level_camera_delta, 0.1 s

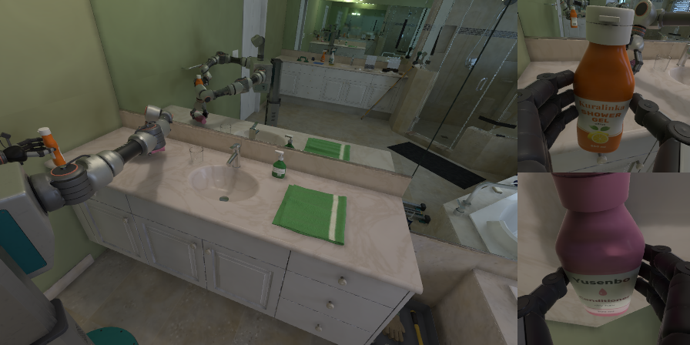R -623 723 1218, -32 94 -8, 30 2 -95, 69, tips 0 -45 145, 23 40 146, 0 42 147, -23 41 147. L -934 586 946, 56 11 82, 83 0 -56, 57, tips 0 36 144, 23 -39 146, 0 -38 146, -23 -35 146. Base. Camera 795, 4 57 82, 100 -7 0

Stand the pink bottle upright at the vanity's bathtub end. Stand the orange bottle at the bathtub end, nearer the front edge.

R496474494507493497485t500523496i500487498m500486498r500488499 L500499499500500500485t500469490i500518497m500519497r500519496 B500500500
